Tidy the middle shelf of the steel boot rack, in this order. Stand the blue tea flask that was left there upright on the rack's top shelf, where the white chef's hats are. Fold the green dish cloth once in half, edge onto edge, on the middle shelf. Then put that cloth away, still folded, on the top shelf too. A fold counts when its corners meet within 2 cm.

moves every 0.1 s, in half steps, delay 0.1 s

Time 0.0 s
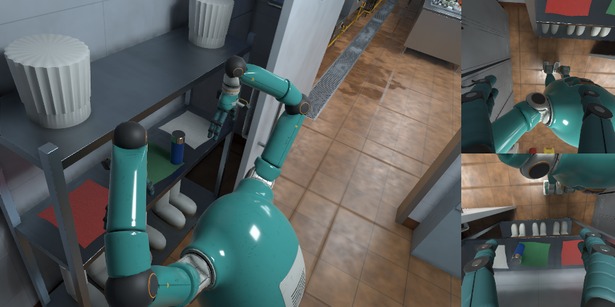C540 R524677496500600499451499413126t500425646i512574647m488574647e588653510 L465676390501600500550500587126t500575645i512426647m488426647e478656327

hold
R502494500e505492491 L502494498
R504480499e513474481 L504480499e515478496
R504462497502500502500e515456480 L504462497502500502500e521458495
R505448495e514446484 L506448497e523446495
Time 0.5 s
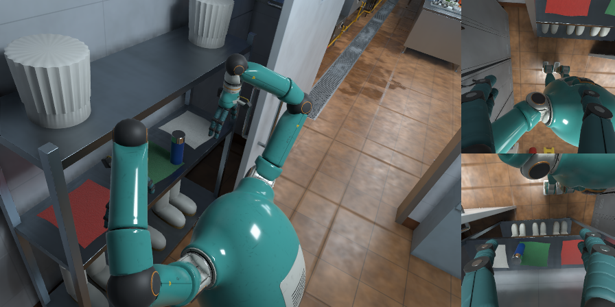C540 R524673496499600500451499413126t500425646i512574647m488574647e590648507 L466671390500600501550500587126t500575645i512426647m488426647e481651327

R506440497502500502500e510444485 L504442497502500502500e524442499
R504448499e512446487 L502448498e525444497
R502456498e512448487 L502454498500500502500e525444495
R502458498e511448489 L502458498e527444495
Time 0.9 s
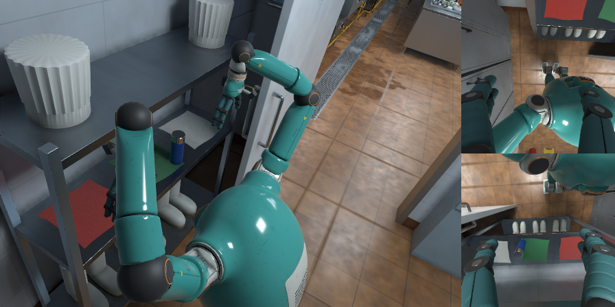C540 R526661495498600501451500413126t500425646i512574647m488574647e592636504 L467660389498600501550500587126t500575645i512426647m488426647e486639326

R500458500500500502500e509448491 L502458498e531442498
R498462502e507450493 L500462500e532442500
R494472503498500498500e501454494 L494470503500500498500e526446503
R489488507499500496500e495462495 L487486506499500496500e513458508
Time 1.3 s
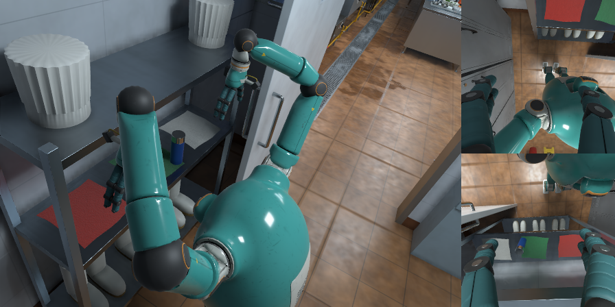C540 R526652495498600500451499413126t500425646i512574647m488574647e593626502 L467651389499600501550500587126t500575645i512426647m488426647e492626326

R485502508499500496500e490480501 L485502508e497480508
L489508505498500498500
hold
hold
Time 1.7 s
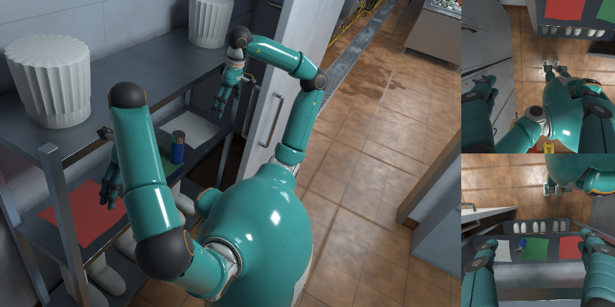C540 R523653497501600499451500413126t500425646i512574647m488574647e591623502 L464652390501600499550500587126t500575645i512426647m488426647e492624328

R504496499
hold
hold
hold
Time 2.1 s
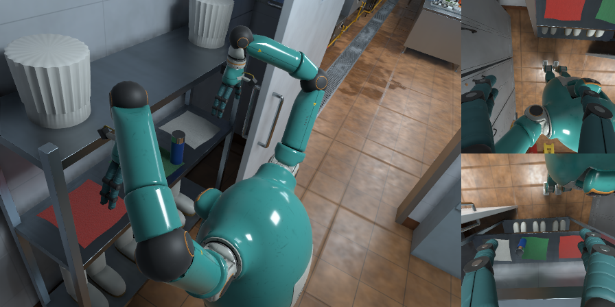C540 R524653496500600500451500413126t500425646i512574647m488574647e592623502 L465652390501600500550500587126t500575645i512426647m488426647e492624328

hold
hold
hold
R495518509495504507500t500506500i500494500m500494500e509518527 L498520498501494494500t500494500i500506500m500506500e483512490
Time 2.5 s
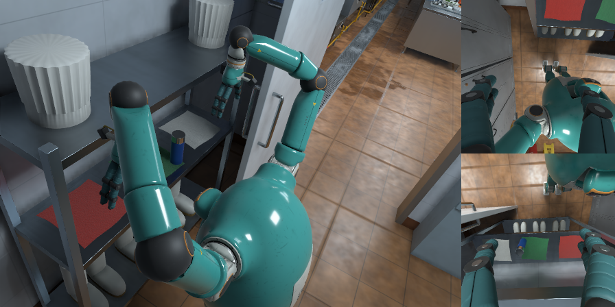C540 R524653496500600500451500413126t500425646i512574647m488574647e592623502 L465652390501600500550500587126t500575645i512426647m488426647e492624328

R489542523488510513500t500512500i500488500m500488500e517536555 L497542494502486488500t500488500i500512500m500512500e468524480
R484562532482514516500t500511500i500489500m500489500e522548563 L493558491502480482500t500488500i500512500m500512500e467530473
R481568536480516517500t500504501i500499500m500499500e526552560 L495564491503478480500t500490500i500510500m500510500e473528472
R481578536478516517500t500508502i500494501m500494501 L497572490501476478500t500500501i500501501m500501501
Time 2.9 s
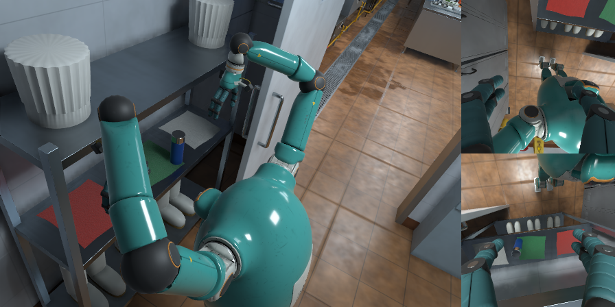C540 R520665502489599488444484419110t500436646i512563647m488563647e596632514 L464663389513599502537493592106t500562646i512439647m488439647e486629323

R481584536476518515500t500500499i500497499m500497499 L498574488501474478500t500492502i500507501m500507501
R481590536474518513500i500497499m500497499 L497578490501472478500t500501499i500502499m500502499
R484592532472518512500t500499498i500502499m500502499 L499576492501472478500t500499499i500502499m500502499
R488594529470518510500t500509501i500493501m500493501 L501574492501472476500t500501499
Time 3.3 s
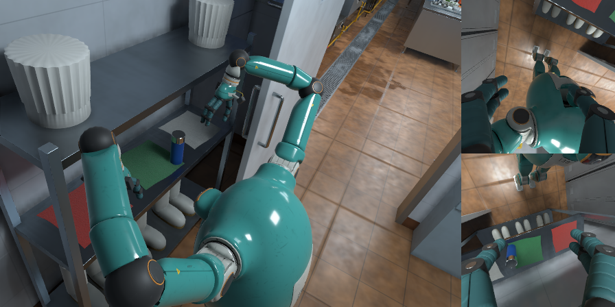C540 R515684509477593472436464432106t500437645i512560647m488560647e601646526 L464679386528596506516489598100t500560646i512443647m488443647e481636317

R491596523470518510500t500502500i500499500m500499500 L503574492503472476500t500489501i500508501m500508501
R493598519472518510500i500500499m500500499 L505572495503472478500t500499500i500499500m500499500
R498600514473516509500i500503499m500503499 L505570495501474478500t500501499i500499500m500499500
R503600510471516508500i500502500m500502500e531590522 L507568495501474478500
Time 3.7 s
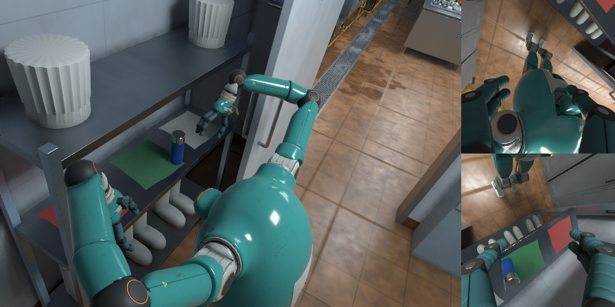C540 R513705513466583456432447450102t500440646i512559646m488559646e607665535 L465695385542589515494486599096t500557646i512444647m488444647e476644311

R505600507471518508500t500499500 L508568497501472478500
R510600501473518509500 L510564497501472478500
R513600496473518507500 L512564498501472478500
R517598490473520507500 L514562500501472478500
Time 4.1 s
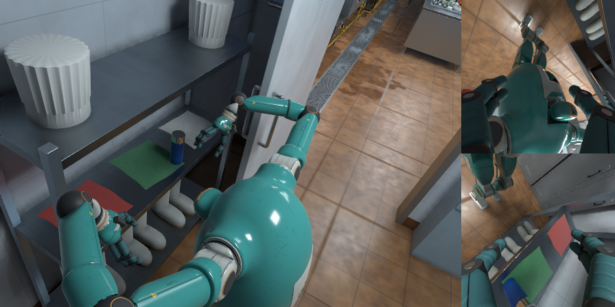C540 R515727513456570445430434473104t500439646i512560647m488560647e615685536 L467709385553581525471489595100t500559645i512443647m488443647e473653306

R520598485473522509500 L514560500501472478500
R525596481475522509500 L514556500501472478500
R527594477475522509500 L516556502501472478500
R530594472475524509500 L516554504501472478500
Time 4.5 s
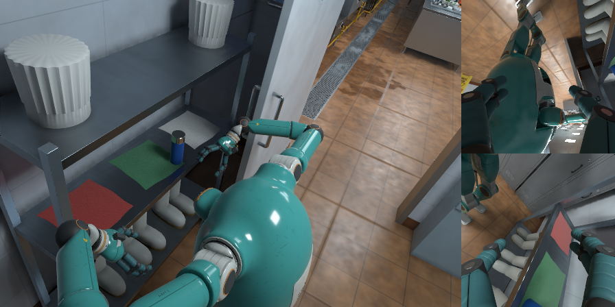C540 R520747509442555440432427498104t500439646i512560647m488560647e626704530 L470721386559571538451495587100t500559645i512443647m488443647e472662301

R532592468477524509500 L518552504503472478500
R533586466479526509500 L517548506503470478500
R533582464479528507500 L517546506501470478500e510564471
R531578464481530508500 L515544508501472480500e511554475
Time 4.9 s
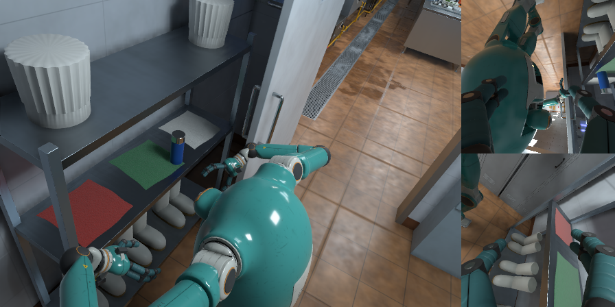C540 R526766502428541444439425524104t500439646i512560647m488560647e637720515 L474732387561560552433504574100t500559645i512443647m488443647e474674295

R527574467483532510500 L515544512503472480500e513544479
R519564476483532510500 L517540512503472478500
R512556485481532508500 L517540512503472478500
R502542502481530508500 L514536514503472478500
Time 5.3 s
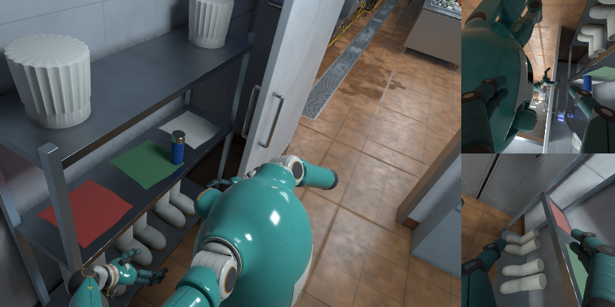C540 R530780496414528458453426547104t500439646i512560647m488560647e644733495 L478741390557550565421515559100t500559645i512443647m488443647e476683291

R492532517479530509500 L514536514503472478500
R481516534477528509500 L512534516501472478500
R474506547475526509500 L512532518501470478500
R468496560475524507500e471538492 L512528520503470480500
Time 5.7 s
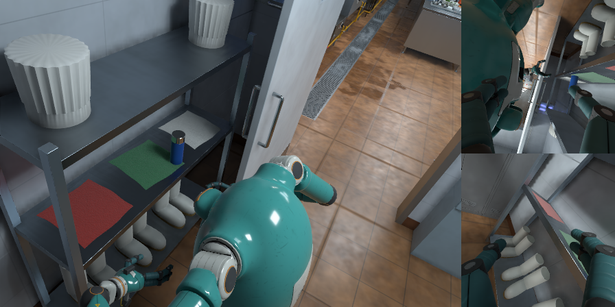C540 R526784503405516473469433568104t500439646i512560647m488560647e641742486 L480748394550540577413528541100t500559645i512443647m488443647e480692288

R465490568473524507500 L512528520503472480500
R462484574473522507500 L508528519503472478500
R461478580471520506500 L505526521503472478500
R463474582471520504500 L505524523503472478500
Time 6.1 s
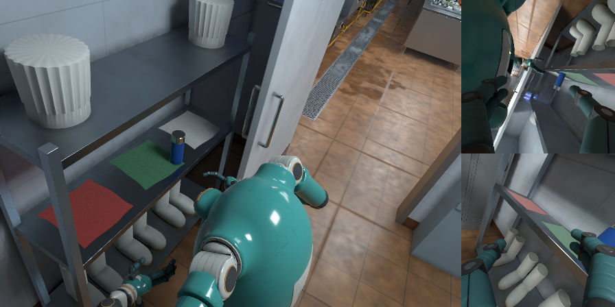C540 R518780519401508486484448584104t500439646i512560647m488560647e634748489 L481754398538531587412541524100t500559645i512443647m488443647e485702286

R463472582469520504500 L505524523503472478500
R465468582469518504500 L503522525503472478500
R467466582469518504500 L501520524503472478500
R469466583469518502500 L499520526501472478500
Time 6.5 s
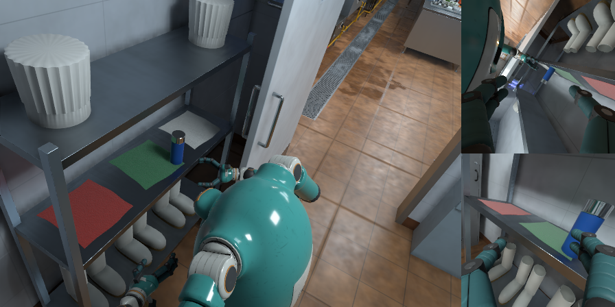C540 R510774537400503498497469595104t500439646i512560647m488560647e628748499 L482758404523523594417555507100t500559645i512443647m488443647e491712285

R471464579471516502500e476492541 L497520526501472478500
R476466572474514501500 L495518526503474480500
R479470564476514501500 L495514524503478480500
R485474552480512501500e489476539 L495512522502480482500
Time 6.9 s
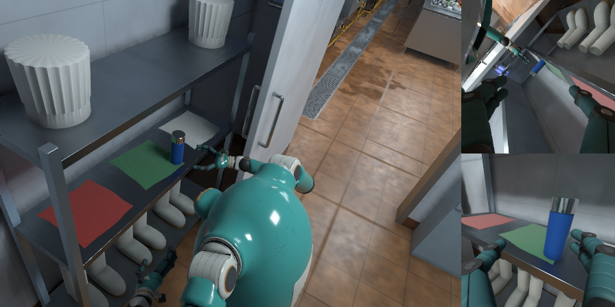C540 R505767553400503508507489599104t500439646i512560647m488560647e623745508 L481762409508519598427568493100t500559645i512443647m488443647e495721286

R489478541484510502500e493474535 L493510519502482486500
R492484531488508500500e494478527 L496508514499486490500
R495490524490506499500e495484520 L497506510499490492500
R496490514e497492510
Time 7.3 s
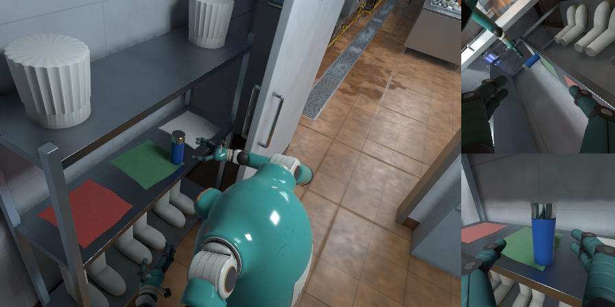C540 R503763560401504513513499599104t500439646i512560647m488560647e622741514 L479764412500518598434574486100t500559645i512443647m488443647e498726288

Re499498504 L500502502
hold
hold
R500498502
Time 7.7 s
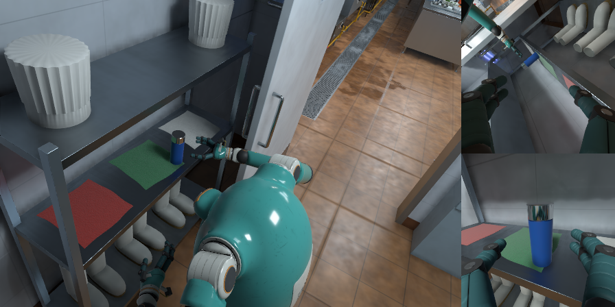C540 R503762561401504514514500599104t500439646i512560647m488560647e622740515 L479764413499518598434574486100t500559645i512443647m488443647e498726288

hold
R486504502t500506500i500495500m500495500 L500502502500498498500
R463510507 L497504506501496496500
R442516513 L495504509501492492500
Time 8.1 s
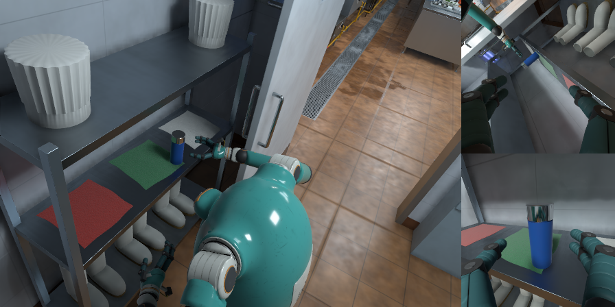C540 R499763562401504513513500599097t500443646i512557647m488557647e619741516 L479765413498518598436575485100t500559645i512443647m488443647e498727288

R427520515500502500500i500495500m500495500 L494504511501490492500
R424520514t500501500i500495500m500495500 L496506514501490492500
R427518515t500501500i500495500m500495500 L494506513501490490500
R435516516t500503500i500495500m500495500 L492506515502488488500
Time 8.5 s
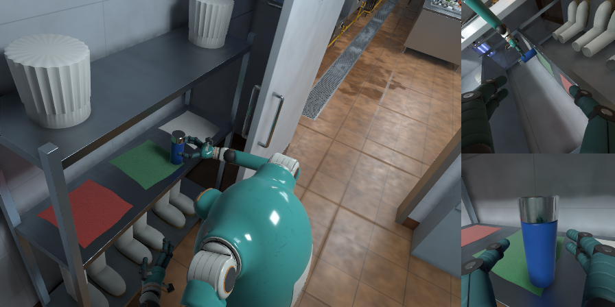C540 R483767564401503514514500599090t500445646i512552647m488552647e604746521 L478766416492518598442579481100t500559645i512443647m488443647e500732290

R444510511t500503500i500495500m500495500 L492506517502488488500
R451506508t500504500i500495500m500495500 L492508517502486488500
R455502508t500504500i500495500m500495500 L490508517502486486500
R461502507t500504500i500495500m500495500 L489506519502486486500
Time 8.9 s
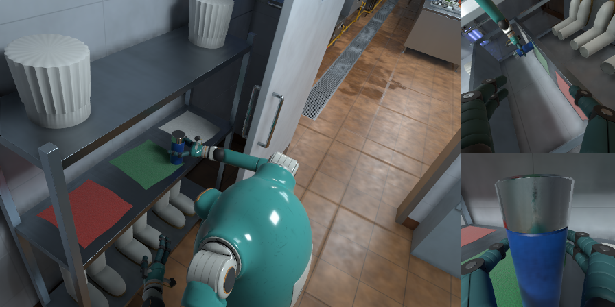C540 R472769566401504514514500599080t500449646i512546647m488546647e593748523 L476767419484517597452585477100t500559645i512443647m488443647e502737293

R471500504t500504500i500495500m500495500 L489506521500486488500
R482500502t500504500i500495500m500495500 L489506519500486486500
Rt500504500i500495500m500495500 L487506519502486486500
Rt500504500i500495500m500495500 L485506518502486486500
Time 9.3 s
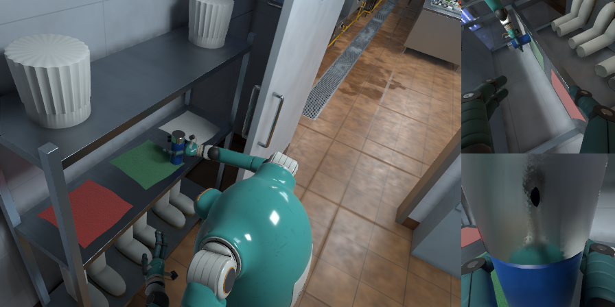C540 R467769567401504514514500599070t500453646i512541647m488541647e589748524 L473769424476519595463589473100t500559645i512443647m488443647e503743296

Rt500504500i500495500m500495500 L485506520500486486500
Rt500505500i500495500m500495500 L485506520500486486500
Rt500505500i500495500m500495500 L485504520502486488500
Rt500505500i500495500m500495500 L483504520502486486500
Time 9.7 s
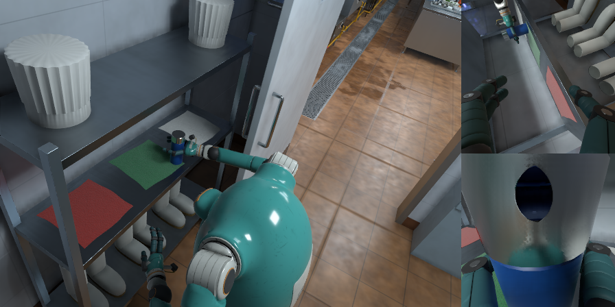C540 R467769567401504514514500599060t500459646i512535647m488535647e589748524 L469770428468521592475592471100t500559645i512443647m488443647e504749301

Rt500505500i500495500m500495500 L483504520500486486500
Rt500505500i500495500m500495500 L481504520500486486500
Rt500505500i500495500m500495500 L481504520502486486500
Rt500505500i500495500m500495500 L479502519502486486500
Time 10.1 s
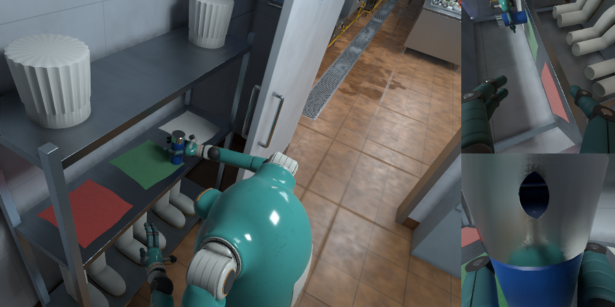C540 R467769567401504514514500599048t500464646i512530647m488530647e589748524 L465771432461524589488595470100t500559645i512443647m488443647e505755307

Rt500505500i500495500m500495500 L479500519500486488500
Rt500505500i500495500m500495500 L478502517500486488500
Rt500505500i500495500m500495500 L478502517502486486500
Rt500505500i500495500m500495500 L478500515502486488500
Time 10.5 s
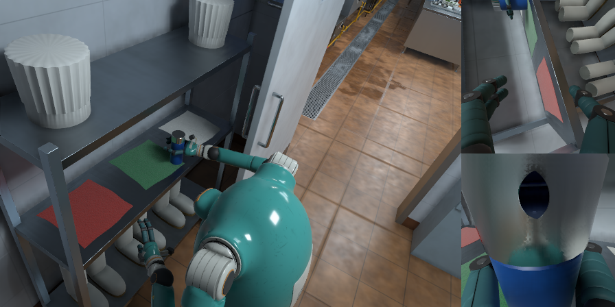C540 R467769567401504514514500599037t500470646i512524647m488524647e589748524 L460772436455527585501595470100t500559645i512443647m488443647e505760314

Rt500505500i500495500m500495500 L480498514500488488500
Rt500505500i500495500m500495500 L482498512499490490500
Rt500505500i500495500m500495500 L482498512501490492500
Rt500505500i500499500m500495500 L485500510501490492500
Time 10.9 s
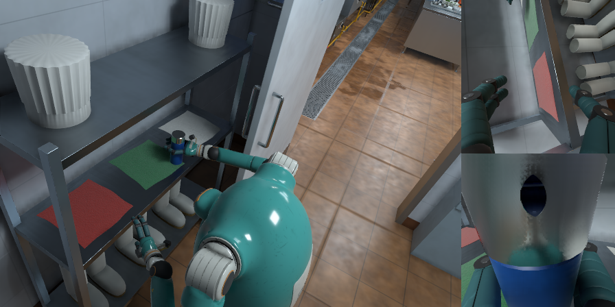C540 R467769567401504514514500599025t500476646i512518647m488518647e589748524 L456771439450531581511595471100t500559645i512443647m488443647e505763320

Rt500505500i500501500m500495500 L485498508501490492500
Rt500505500m500495500 L487498506501492494500
Rt500505500m500501500 L489500505499494494500
Rt500501500i500499500m500499500 L491500505499496494500
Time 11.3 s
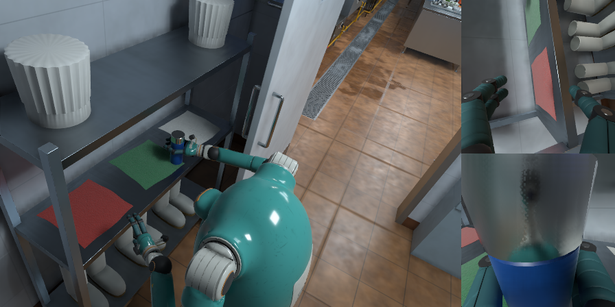C540 R467769567401504514514500599018t500482646i512519647m488514647e589748524 L453771440447533578517594472100t500559645i512443647m488443647e505766324

Rt500508497i500492498m500493497 L492500503501496496500
Rt500516493i500485495m500484494 L494500503500496498500
Rt500522489i500482492m500481491
Rt500517491i500487494m500485493
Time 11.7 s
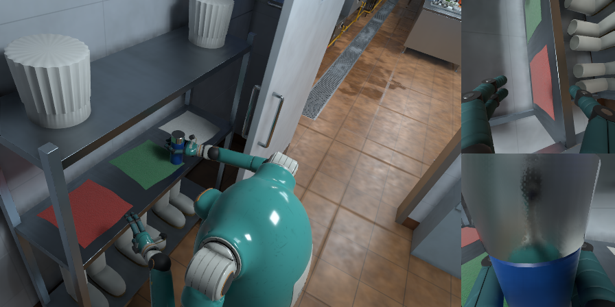C540 R467769567401504514514500599001t500489642i512508643m488506643e589748524 L452771441446534577520594472100t500559645i512443647m488443647e505766326

Rt500517492i500492497m500489496
Rt500516493i500497501m500492499
R500494500i500498501
R500486500
R500472500
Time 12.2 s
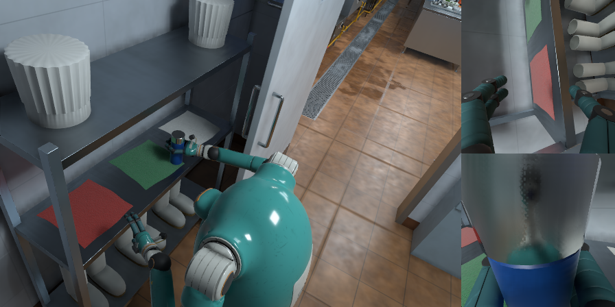C540 R467769567401504514514500599000t500489642i512506643m488505643e590747525 L452771441446534577520594472100t500559645i512443647m488443647e505766326

R500460500i500495499m500490496
R500452498
R500452498e513464522
R500464498e510470519
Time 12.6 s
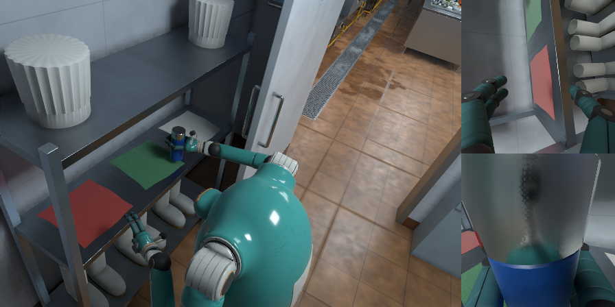C540 R467760567401504514514500599000t500489642i512506643m488504643e593742528 L452771441446534577520594472100t500559645i512443647m488443647e505766326

R498482500e505484511
R500500500e501496504 L500502498
Re500496502
hold
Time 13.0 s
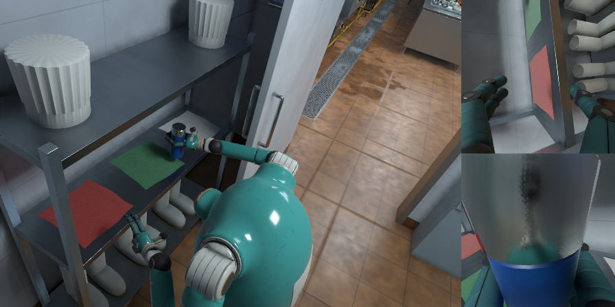C540 R467757567401503514514500599000t500489642i512506643m488504643e593740530 L452771441446534577520594472100t500559645i512443647m488443647e505766326

R495500493500502498500
R486496480500508498500
R478490465500512500500
R472486454500516500500
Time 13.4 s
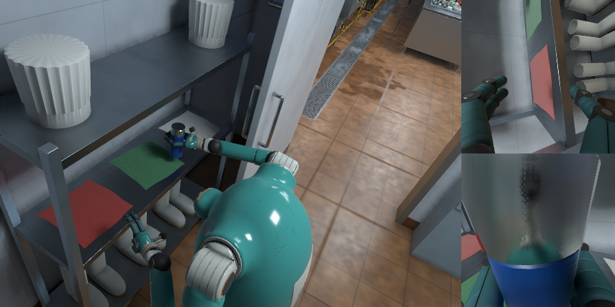C540 R465756564402504518518500598000t500489642i512506643m488504643e593742528 L452771441446534577520594472100t500559645i512443647m488443647e505766326

R461480442500520500500
R455474429500522500500
R452470417500522500500
R453466413500520498500
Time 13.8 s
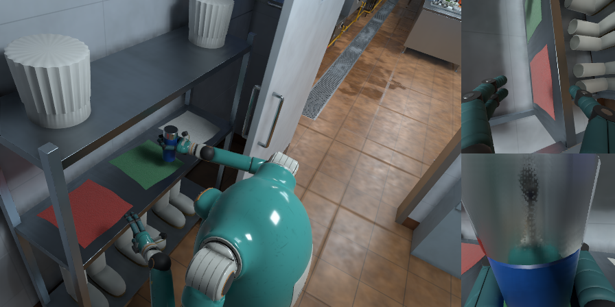C540 R457751551405503532532500595000t500489642i512506643m488504643e585754518 L452771441446534577520594472100t500559645i512443647m488443647e505766326

R455462411500516498500i500494497m500492497e438544451
R457458410500512500500e437534455
R466456409e444522466
R474450410500500500500i500496499e451512477 L500500500
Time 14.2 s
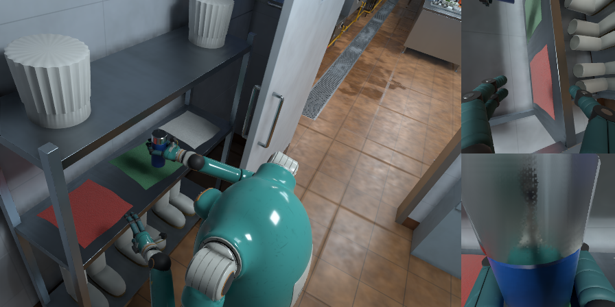C540 R448743532409503542542499591000t500489642i512504642m488504642e572761509 L452771441446534577520594472100t500559645i512443647m488443647e505766326

R481450411498492500500e461504489
R487448412498486500500e467494502
R493444412500482498500e474486515
R501442413500476498500e478480525
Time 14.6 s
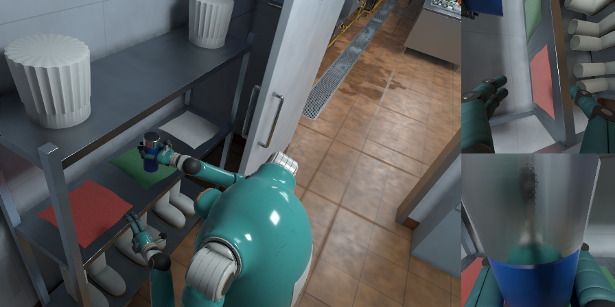C540 R444732513407503536536500593000t500489642i512505642m488504642e565761508 L452771441446534577520594472100t500559645i512443647m488443647e505766326

R509440416500472500500e483474534
R515438419500468498500e484468542
R518434422498466498500e484458548
R520434424498464498500e483452552
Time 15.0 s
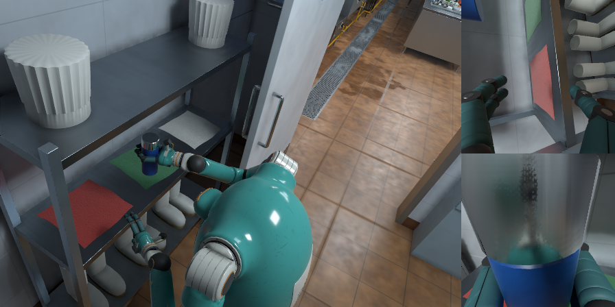C540 R447719495401504516516499599000t500489642i512505642m488504642e561755516 L452771441446534577520594472100t500559645i512443647m488443647e505766326

R524432428500464500500e483446554
R527432433500464500500e483440556
R531428435500462498500e484432556
R532426440500462498500e485424554
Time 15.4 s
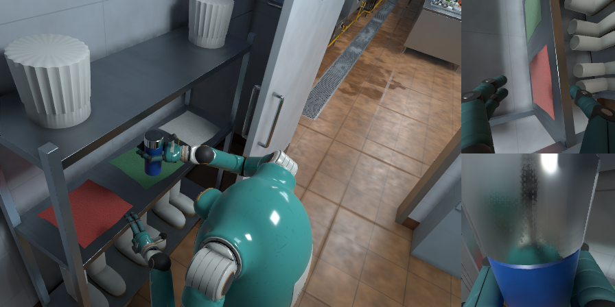C540 R452704479401503490490500599000t500489642i512505642m488504642e557743527 L452771441446534577520594472100t500559645i512443647m488443647e505766326

R533424446500462500500e489418555
R535422450498462498500e493412554
R538416459498462498500e497404550
R541410467500464500500e508396547
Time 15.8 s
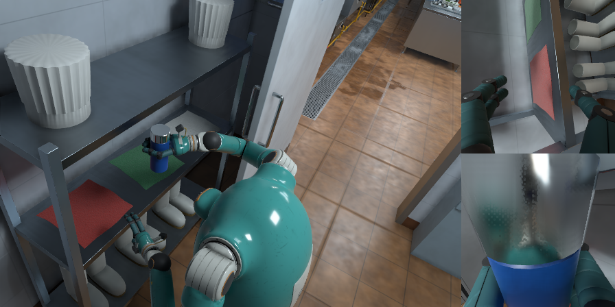C540 R460688467407504463463500593000t500489642i512505642m488504642e555724537 L452771441446534577520594472100t500559645i512443647m488443647e505766326

R541410479500466498500
R541404493500468498500
R539404511500472500500t500517492i500496499m500493498
R535406529500476500500
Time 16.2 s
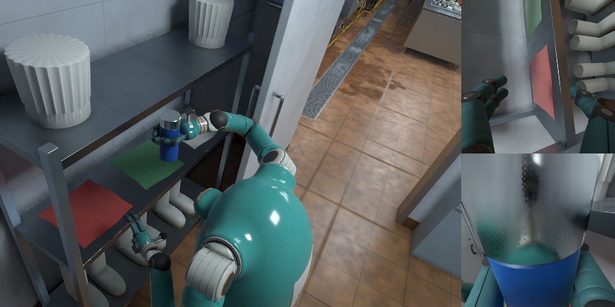C540 R470668463419504442442500581000t500489642i512505642m488504642e561703545 L452771441446534577520594472100t500559645i512443647m488443647e505766326

R530410546500482500500
R526418562498488500500
R523426574
R518436581
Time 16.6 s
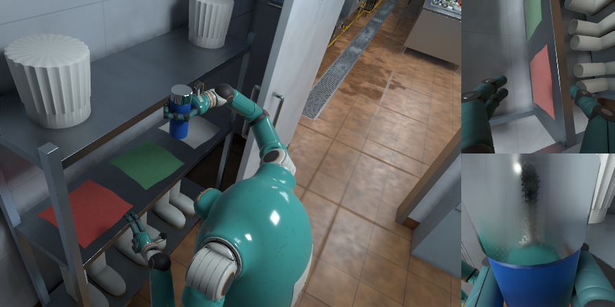C540 R476650474426503433433500574000t500489642i512505642m488504643e565698546 L452771441446534577520594472100t500559645i512443647m488443647e505766326

R513444588
R506452592500504498500
R502458595500508498500
R499462599502510500500
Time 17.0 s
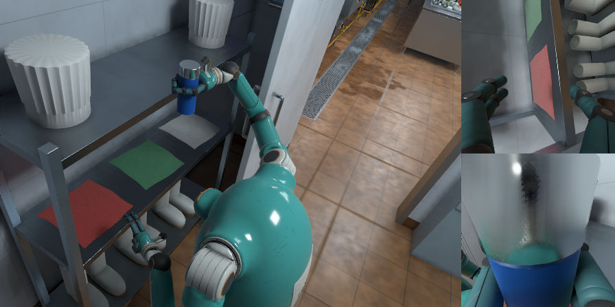C540 R478638493425503434434500576000t500489642i512505642m488504643e566695546 L452771441446534577520594472100t500559645i512443647m488443647e505766326

R497466600502510500500
R493470600500510500500
R491474602500512498500
R489478601500512498500
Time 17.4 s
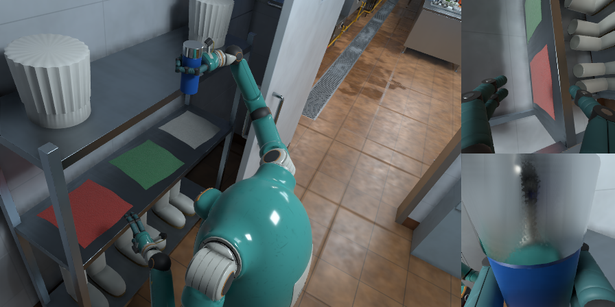C540 R477632515420503440440500580000t500489642i512505642m488504643e565692546 L452771441446534577520594472100t500559645i512443647m488443647e505766326

R489482601500514500500
R484488603500514500500
R482492603500514500500
R481498598500512500500
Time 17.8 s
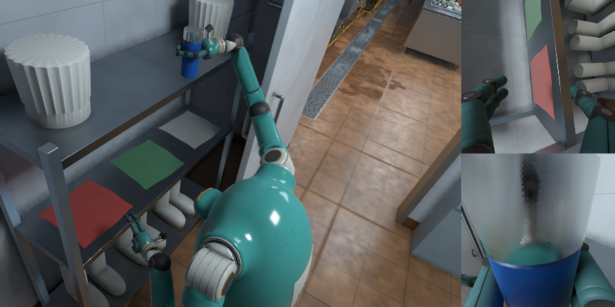C540 R474629537415503447447500585000t500489642i512505642m488504643e561687546 L452771441446534577520594472100t500559645i512443647m488443647e505766326

R480508588500512500500
R480516576500512500500
R483524556
R489528535502506498500
